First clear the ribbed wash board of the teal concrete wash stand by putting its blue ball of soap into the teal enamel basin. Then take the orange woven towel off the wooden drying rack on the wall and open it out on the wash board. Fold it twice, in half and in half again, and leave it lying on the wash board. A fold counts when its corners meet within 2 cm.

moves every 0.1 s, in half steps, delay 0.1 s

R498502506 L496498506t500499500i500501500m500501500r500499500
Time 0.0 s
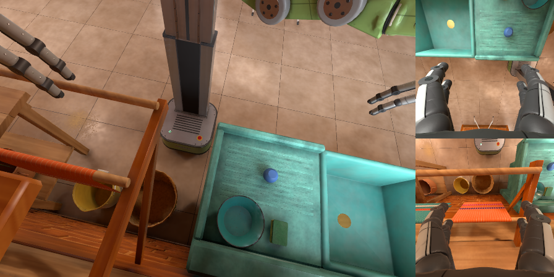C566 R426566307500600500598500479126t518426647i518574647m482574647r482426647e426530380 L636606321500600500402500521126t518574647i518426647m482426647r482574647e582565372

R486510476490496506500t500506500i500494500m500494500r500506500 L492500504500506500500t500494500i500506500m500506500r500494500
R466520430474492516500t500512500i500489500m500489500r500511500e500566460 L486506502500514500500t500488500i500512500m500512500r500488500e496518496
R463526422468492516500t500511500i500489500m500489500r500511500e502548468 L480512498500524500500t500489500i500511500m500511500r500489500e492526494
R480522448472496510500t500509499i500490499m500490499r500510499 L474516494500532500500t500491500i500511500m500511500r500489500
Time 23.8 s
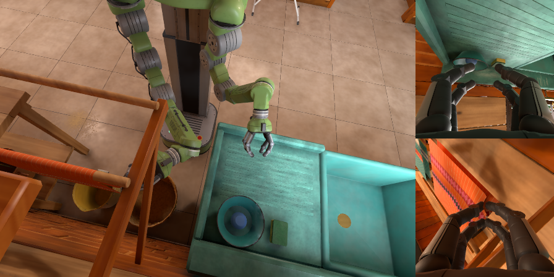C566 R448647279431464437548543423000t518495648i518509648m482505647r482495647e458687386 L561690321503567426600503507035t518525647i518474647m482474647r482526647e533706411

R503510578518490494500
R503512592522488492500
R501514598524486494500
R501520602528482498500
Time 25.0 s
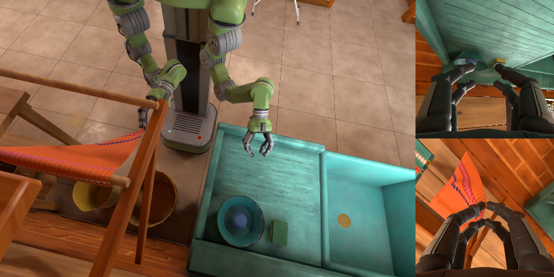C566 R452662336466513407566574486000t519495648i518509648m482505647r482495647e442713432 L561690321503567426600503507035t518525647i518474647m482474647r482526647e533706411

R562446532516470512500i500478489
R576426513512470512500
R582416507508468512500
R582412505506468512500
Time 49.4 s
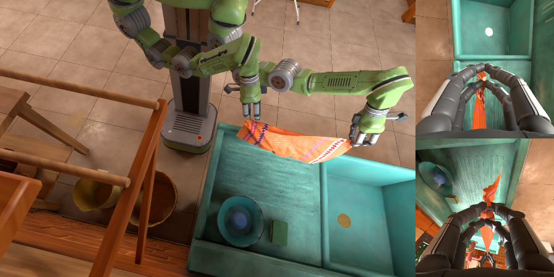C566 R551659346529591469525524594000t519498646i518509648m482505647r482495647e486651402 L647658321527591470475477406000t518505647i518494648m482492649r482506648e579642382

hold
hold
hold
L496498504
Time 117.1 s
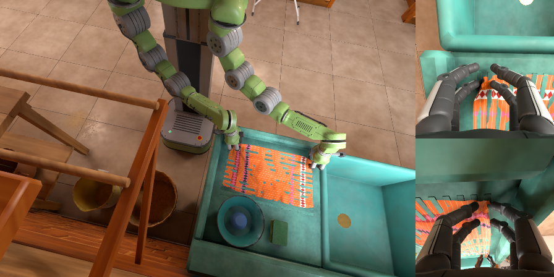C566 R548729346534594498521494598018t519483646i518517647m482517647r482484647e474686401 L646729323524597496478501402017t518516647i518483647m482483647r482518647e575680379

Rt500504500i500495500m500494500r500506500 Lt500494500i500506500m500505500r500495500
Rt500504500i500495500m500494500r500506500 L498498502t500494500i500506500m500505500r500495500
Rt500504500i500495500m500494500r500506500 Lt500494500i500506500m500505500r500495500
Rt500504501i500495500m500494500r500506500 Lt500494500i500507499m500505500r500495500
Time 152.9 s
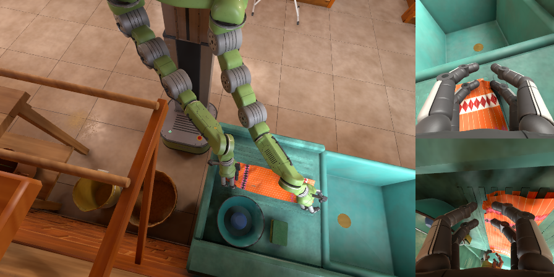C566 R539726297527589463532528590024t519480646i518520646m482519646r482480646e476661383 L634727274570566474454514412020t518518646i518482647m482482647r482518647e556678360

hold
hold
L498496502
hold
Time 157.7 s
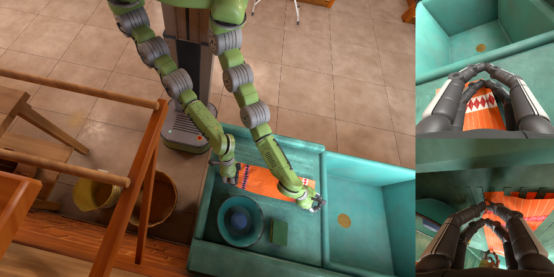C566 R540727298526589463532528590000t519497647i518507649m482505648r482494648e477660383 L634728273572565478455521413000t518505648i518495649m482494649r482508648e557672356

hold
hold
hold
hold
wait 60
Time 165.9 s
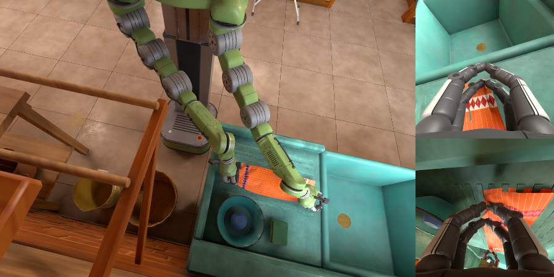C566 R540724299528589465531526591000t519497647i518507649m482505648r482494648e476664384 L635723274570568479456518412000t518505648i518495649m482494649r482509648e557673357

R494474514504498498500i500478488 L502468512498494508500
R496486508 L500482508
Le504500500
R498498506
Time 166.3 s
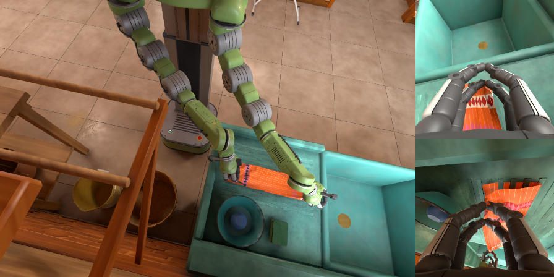C566 R540718301529590467530524592000t519497647i518507649m482505648r482494648e475665384 L635717276567571481459514410000t518505648i518495649m482494649r482509648e558671358

hold
hold
L498498506
hold
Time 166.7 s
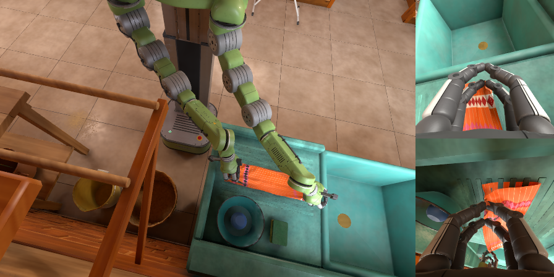C566 R540718301529590468530524593000t519497647i518507649m482505648r482494648e475665384 L635717276567571481459514410000t518505648i518495649m482494649r482509648e558671358

hold
L498498506
R496498504
hold
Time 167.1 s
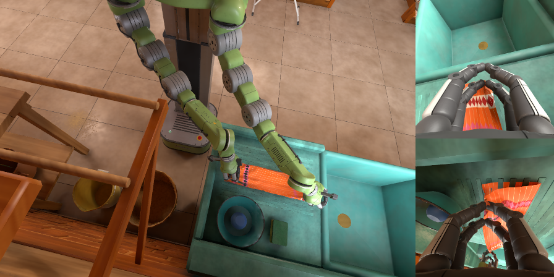C566 R540718301529590468530523593000t519497647i518507649m482505648r482494648e475665384 L635718276567571481459514410000t518505648i518495649m482494649r482509648e558672358

hold
L498496504
hold
hold
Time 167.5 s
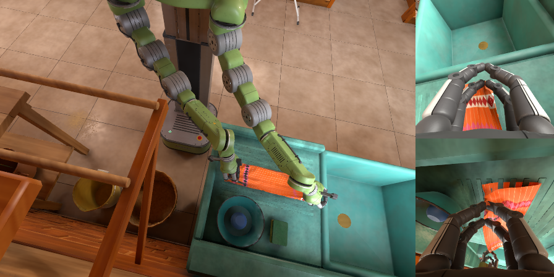C566 R540718301529590468530523593000t519497647i518507649m482505648r482494648e475665384 L636718277567571481459514410000t518505648i518495649m482494649r482509648e558672358

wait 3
R498488514e500510504 L502486514498498504500
R500476526502498500500e500518508 L506472528496494508500
R504460542504498500500e504518514 L512452546496488516500
R506446556506498500500e506512514 L514442560496484522500e526486518
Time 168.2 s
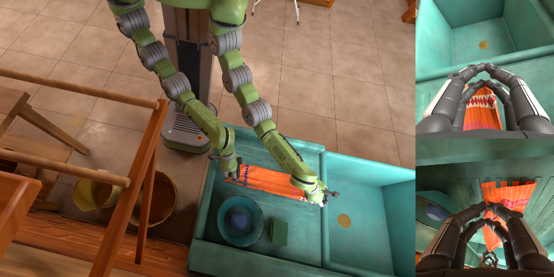C566 R540716303530590468529523593000t519497647i518507649m482505648r482494648e475668385 L636715279566573481460512409000t518505648i518495649m482494649r482509648e559673360

R508448568508496500500e508514518 L519440572496482524500e530488520
R511458574510494502500e510514518 L521454580496482524500
R515472578510492502500e510516520 L523466584498482524500
R515488582512492502500e510518524 L523482588500482522500
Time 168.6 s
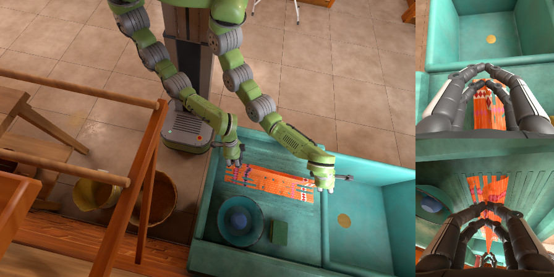C566 R543706316531591473527518594000t519497647i518508648m482505648r482494648e476673389 L640705292555582486470504405000t518505648i518495649m482494648r482509648e564672365

R517506584512494498500 L521502590500488520500
R515518582512496496500 L521520588502494518500
R513534576512496498500 L517534580504496514500
R510540564510498498500 L514540568504498510500
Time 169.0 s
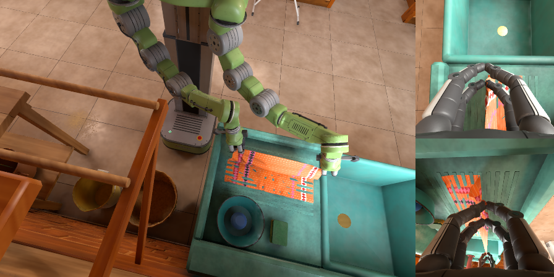C566 R546706332533592481523511597000t519497647i518507648m482505648r482494648e477680396 L645705310544589490478500403000t518505648i518495649m482494648r482509648e570674373

R508546552508498498500 L510546556502500510500
R506542542 L508540544502500508500
R502518524 L504518524
R498492502 L498490502
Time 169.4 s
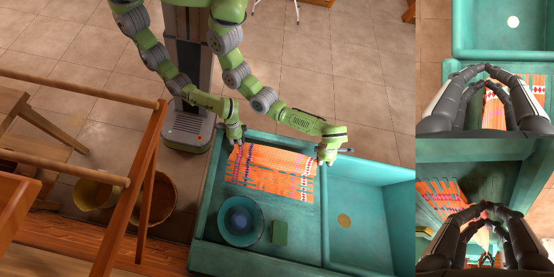C566 R549715343535593487522506597000t519497647i518507648m482505648r482494648e476688401 L647714321538592491478500402000t518505648i518495649m482494648r482509648e571680379

R494466478498500500500 L492466478500500496500
R490454462496502502500 L488454462498500492500
R488454452494502502500 L486456452498500490500
R488462452492502504500 L484464450498500490500
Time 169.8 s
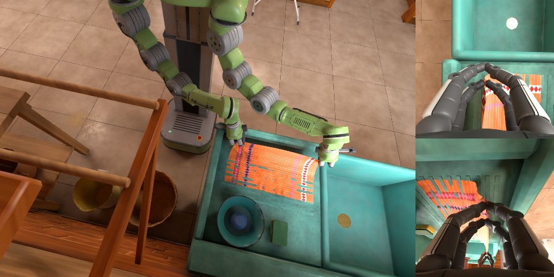C566 R548710340534593485523507597000t519497647i518507648m482505648r482494648e477684399 L646710318540591491478500402000t518505648i518495649m482494648r482509648e571677377

R490474460492502504500 L486474458498500492500
R492482474494502502500 L490480472498500494500
R494492488 L494490488498500496500
R498494498496500500500
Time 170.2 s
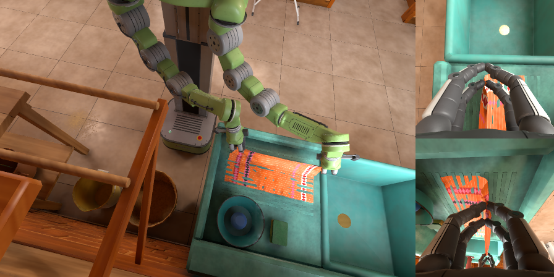C566 R546705331532593481524512596000t519497647i518507648m482505648r482494648e478678395 L644704309545589490478500402000t518505648i518495649m482494648r482509648e569673372

hold
hold
hold
hold
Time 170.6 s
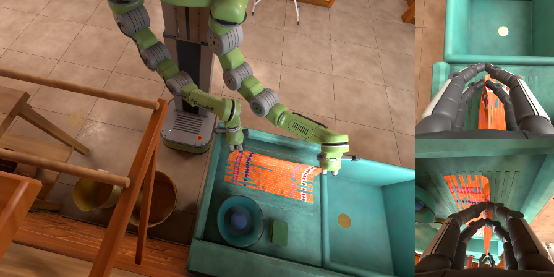C566 R546704330532593479524513596000t519497647i518507648m482505648r482494648e478678395 L644704308546588490478500402000t518505648i518495649m482494648r482509648e569673372

R498500502 L498498500
R500500500
hold
L498496502
hold
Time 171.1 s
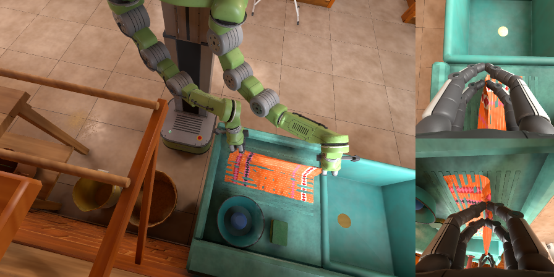C566 R546705330532593479524513596000t519497647i518507648m482505648r482494648e478678395 L644704308546588490478500402000t518505648i518495649m482494648r482509648e569673371

hold
hold
hold
hold
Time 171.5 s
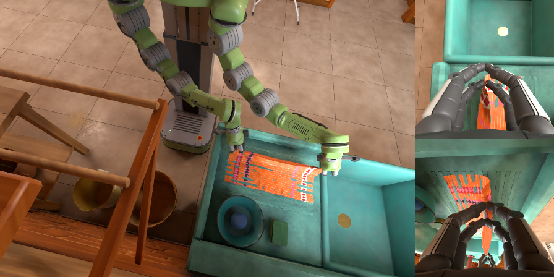C566 R546705330532593479524513596000t519497647i518507648m482505648r482494648e478678395 L644704308546588490478500402000t518505648i518495649m482494648r482509648e569673371

hold
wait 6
R494504492 L494502492500502498500
R492510478498500502500 L490510478500504494500
R488522460496502502500 L486522458500506490500
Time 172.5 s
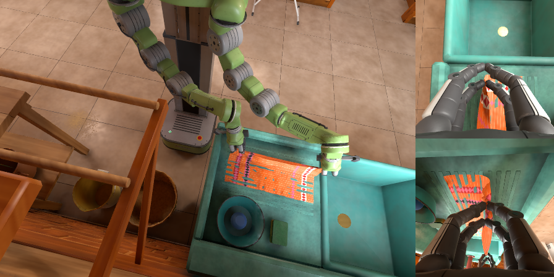C566 R546705329532593479523513596000t519497647i518507648m482505648r482494648e478678394 L644704307546588490478500402000t518505648i518495649m482494648r482509648e569673371

R488534448494504502500 L484534444500508486500
R486546446494504500500 L482546442502510484500
R488548452492504500500 L482550446504512482500
R488550460492504500500 L484552458504510484500
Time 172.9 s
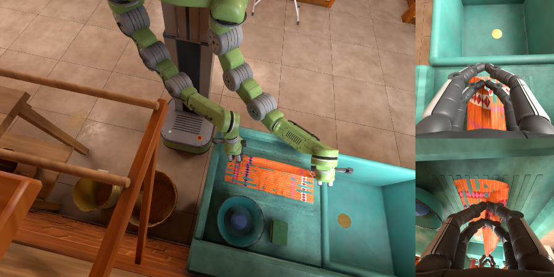C566 R544712319530593476525516595000t519497647i518507648m482505648r482494648e477675391 L641711296553584488473503404000t518505648i518495649m482494648r482509648e565674367

R490550470494504500500 L488548468502506486500
R492546478494504500500 L490546478502504488500
R494538486 L492540482500502490500
R494526490 L494528490500502492500
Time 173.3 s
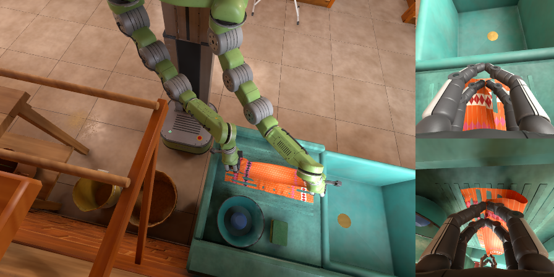C566 R542723312528592472527520594000t519497647i518508648m482505648r482494648e476675389 L639722288560579488469509405000t518505648i518495649m482494648r482509648e562676363

R494516496 L496516496500502494500
R496508500498500500500 L496506500
L498500502
hold
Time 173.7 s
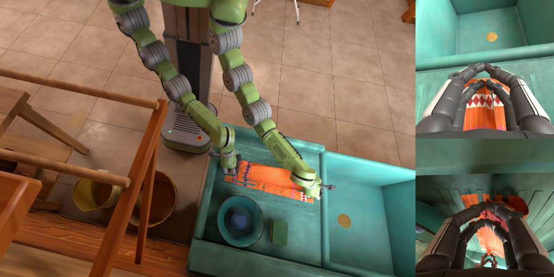C566 R542727310528592471528521594000t519497647i518508648m482505648r482494648e475675389 L639727286563576488468511406000t518505648i518495649m482494648r482509648e561677362

hold
hold
hold
hold
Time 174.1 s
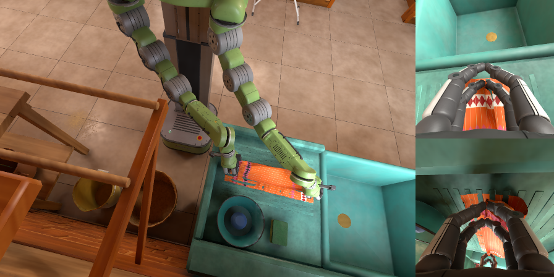C566 R542727310528591471527521594000t519497647i518508648m482505648r482494648e475675389 L639727286563576487468511406000t518505648i518495649m482494648r482509648e561677362

L498494506
hold
L498496504
hold
hold
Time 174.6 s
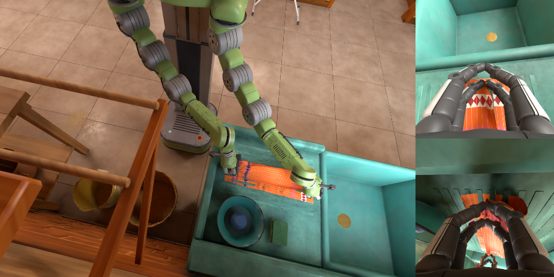C566 R542727310528591471527521594000t519497647i518508648m482505648r482494648e475675389 L639726287563576487468511406000t518505648i518495649m482494648r482509648e561677362

hold
hold
hold
hold
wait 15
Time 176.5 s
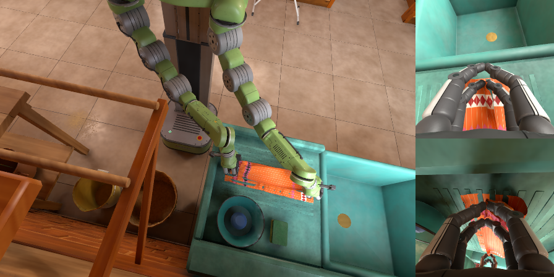C566 R542727310528591471527521594000t519497647i518508648m482505648r482494648e475675389 L639726286563576487468511406000t518505648i518495649m482494648r482509648e561677362

hold
hold
hold
hold
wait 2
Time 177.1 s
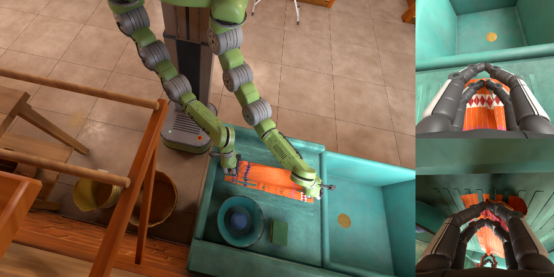C566 R542727310528591471527521594000t519497647i518508648m482505648r482494648e475675389 L639726286563576487468511406000t518505648i518495649m482494648r482508648e561677362

hold
hold
hold
hold
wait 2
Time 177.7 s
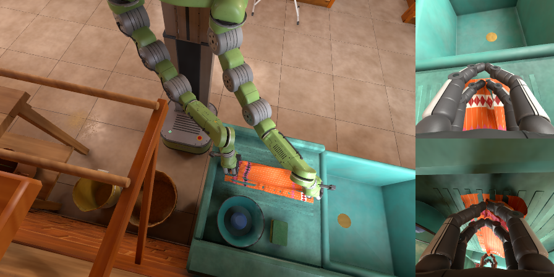C566 R542727310528591471527521594000t519497647i518508648m482505648r482494648e475675389 L639726286563576487468511406000t518505648i518495649m482494648r482508648e561677362

hold
hold
hold
hold
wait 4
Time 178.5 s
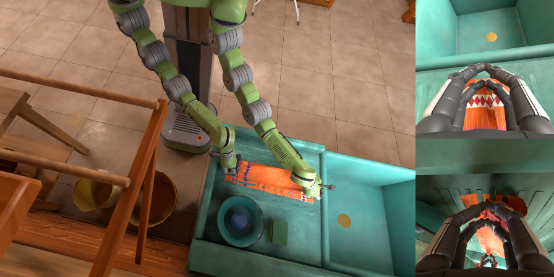C566 R542727310528591471527521594000t519497647i518508648m482505648r482494648e475675389 L639726286563576487468511406000t518505648i518495649m482495648r482509648e561677362

hold
hold
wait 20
R496498500498502500500 L496498500500500498500
R494498494 L496498494500502496500
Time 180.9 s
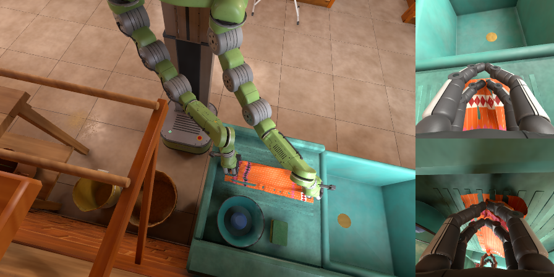C566 R542727310528591471527521594000t519497647i518508648m482505648r482494648e475675389 L639726286563576487468511406000t518505648i518495649m482495648r482509648e561677362

R492498488 L494498486500504492500
R490498484498502498500 L492500480500504490500
R490498482496504498500 L492500478502506490500
R490500484494504500500 L492498478502506492500
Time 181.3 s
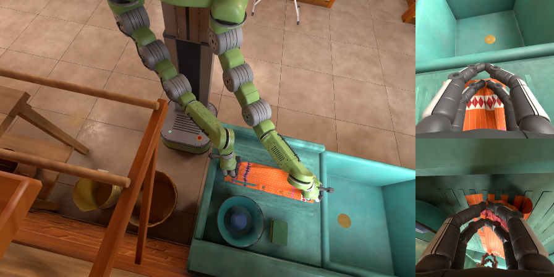C566 R541727307528591469529522593000t519497647i518508648m482505648r482494648e475674387 L638727283567573486467513406000t518505648i518495649m482495648r482509648e560675360

R492496486494504500500 L492498480502506492500
R494498488494504500500 L492496484502506492500e498472482
R494498490494502500500 L492496490502506494500e498476488
R494500496494502502500 L492496496e500478492
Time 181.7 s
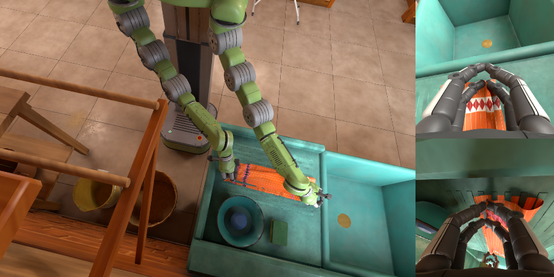C566 R539727303527590465532526591000t519497647i518508648m482505648r482494648e475673386 L637727278570569485464516408000t518505648i518495649m482495648r482509648e559669356

R496496500 L494494500500502498500e502482496
Le500494500
hold
hold
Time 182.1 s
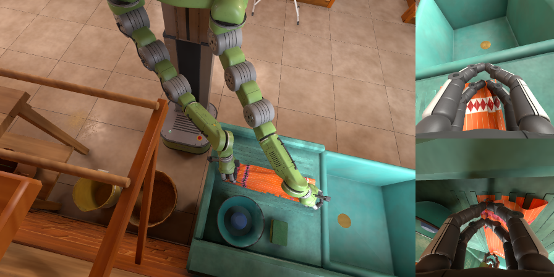C566 R539728302526589463532528590000t519497647i518508648m482505648r482494648e475673387 L637727276571568484463518409000t518505648i518495649m482495648r482509648e559666355

hold
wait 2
R496496504 L496494508
hold
hold
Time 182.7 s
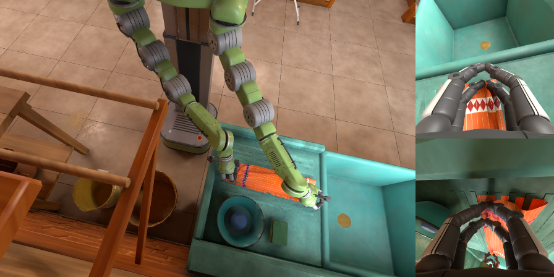C566 R539728302526589463532528590000t519497647i518508648m482505648r482494648e475673387 L637727276571568484463518409000t518505648i518495649m482495648r482509648e559667355

hold
hold
L496496508
hold
hold
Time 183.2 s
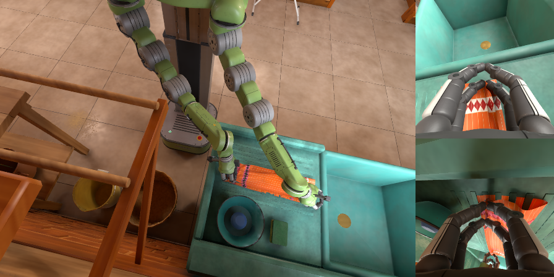C566 R539728302526589463532528590000t519497647i518508648m482505648r482494648e475673387 L637727277571568484463518409000t518505648i518495649m482495648r482509648e559667355

hold
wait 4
R498484508502498498500 L498480510498500504500e502516506
R500468514504498498500 L500462516498498508500
R502448524506496498500 L504440528496494512500
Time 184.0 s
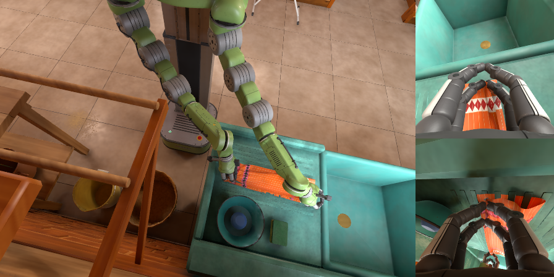C566 R539726302527589464532527591000t519497647i518508648m482505648r482494648e475674387 L637725277570570484463516409000t518505648i518495649m482495648r482509648e559669356

R506434534510494498500 L506426540494492518500
R508428548510494498500 L510422554494490522500
R510432560510494498500 L514428564494488524500
R513446574510494500500 L519444574496484524500
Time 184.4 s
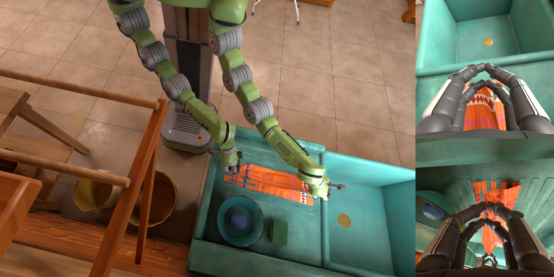C566 R541713310529591470529521593000t519497647i518508648m482505648r482494648e475673387 L638711285561578485466508406000t518505648i518495649m482495648r482509648e561672361

R515460580510492500500 L523458582496482524500
R517484586512492500500 L523478588498482524500
R517504586514494498500 L523496590500486522500
R515522582514496496500 L519516584502492518500
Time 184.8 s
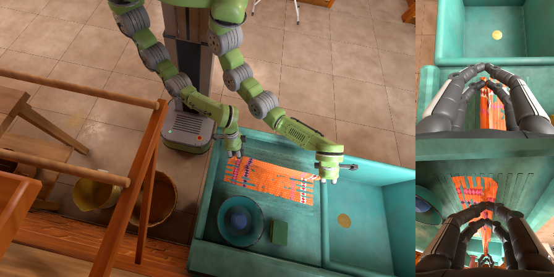C566 R544707326531592478524515596000t519497647i518507648m482505648r482494648e477677393 L643704302549586488476500403000t518505648i518495649m482495648r482509648e567671368

R513536576512496496500 L517530578502496514500
R510546564510496496500 L514542566504498512500
R508548550508498498500 L510544552504500510500
R504532530 L506526530
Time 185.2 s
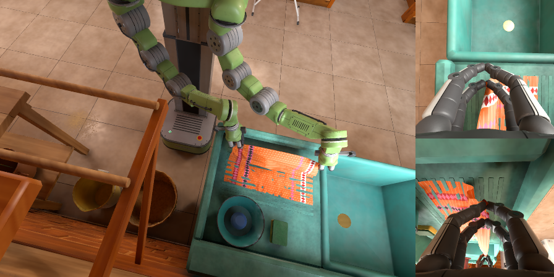C566 R547715340535593486522507597000t519497647i518507648m482505648r482494648e476686399 L646712316541591491478500402000t518505648i518495649m482495648r482509648e570676376

R500508510 L502504510
R494480486 L494476486500498498500
R490460468496500500500 L488458468498498494500
R488456456492502502500 L486452454498500490500
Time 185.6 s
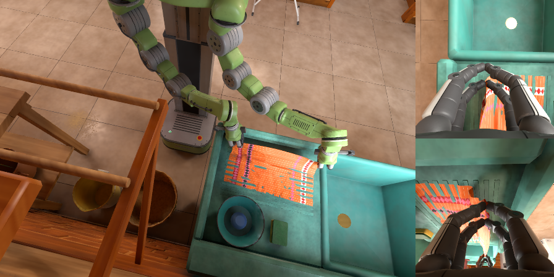C566 R548715340535593486522506597000t519497647i518507648m482505648r482494648e475688401 L646711316540591491479500402000t518505648i518495649m482495648r482509648e571677377

R488464452490502504500 L484460450498500488500
R490474460492502504500 L488470460498500490500
R494482474494502504500 L490482472498500494500
R496490490 L494488488
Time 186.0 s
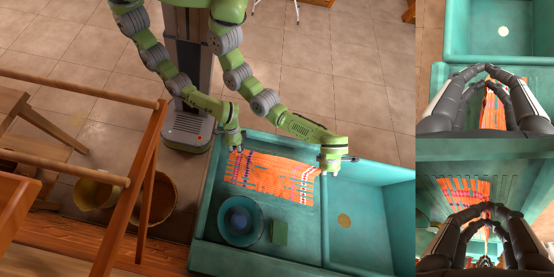C566 R545709331532593481523512597000t519497647i518508648m482505648r482494648e476681396 L644704307546588490479500402000t518505648i518495649m482495648r482509648e569672371

hold
hold
hold
hold
